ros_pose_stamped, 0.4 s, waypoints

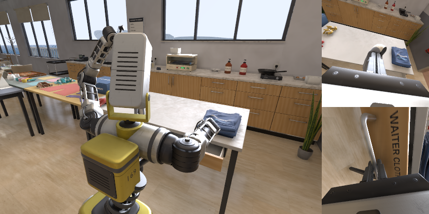R 476 -47 720, 82 0 -57, 57 -1 82, 12. L 438 269 1381, 88 0 -47, 0 -100 0, 2. Base. Camera -377 -366 1448, 81 45 -37, 49 -87 1
right_pose: {position: {x: 0.4761, y: -0.0473, z: 0.7196}, orientation: {x: 0.628, y: 0.625, z: 0.329, w: 0.327}}
right_gripper: {position: 0.0118}
left_pose: {position: {x: 0.4379, y: 0.2687, z: 1.3815}, orientation: {x: -0.857, y: 0.001, z: -0.516, w: 0.001}}
left_gripper: {position: 0.0023}
base: {forward: 0.0000, left: 0.0000, turn_left: 0.000}

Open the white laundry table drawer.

right_pose: {position: {x: 0.3719, y: -0.0478, z: 0.7197}, orientation: {x: 0.629, y: 0.626, z: 0.326, w: 0.326}}
right_gripper: {position: 0.0086}
left_pose: {position: {x: 0.4370, y: 0.2687, z: 1.3818}, orientation: {x: -0.856, y: 0.000, z: -0.517, w: 0.002}}
left_gripper: {position: 0.0007}
base: {forward: 0.0000, left: -0.0001, turn_left: 0.000}
